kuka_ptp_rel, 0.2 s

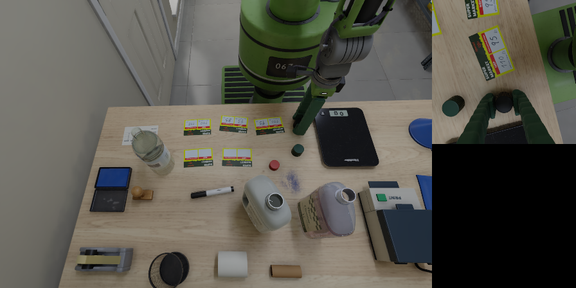R joints -5 32 143 -1 5 -76, 400 30 24, 0 0 -100, -99 13 0, 34. Torso joints 105. Camera 787 -214 681, -43 -6 -90, -2 100 -6

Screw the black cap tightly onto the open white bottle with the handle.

PTP_REL {A1 0.01, A2 -1.88, A3 0.36, A4 0.24, A5 1.46, A6 -0.25}
GRIP(0.3)
